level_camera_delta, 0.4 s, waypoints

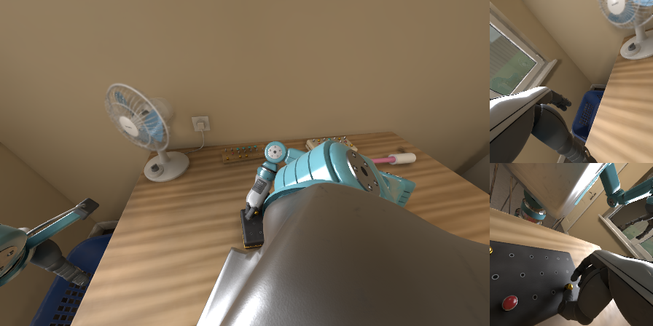R 38 509 307, -4 100 -4, -64 -6 -77, 10, tips 17 29 106, 17 65 108, 6 43 73. L -335 337 99, 0 100 0, 93 0 -38, 96, tips 15 12 123, 21 -106 124, 4 -106 125. Base. Head -68 42. Camera 562, 0 67 75, 100 0 0

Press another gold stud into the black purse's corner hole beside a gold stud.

R499460531500516500501t500500500i500500500m500500501 L500500500500500500500 B500500500 E501500
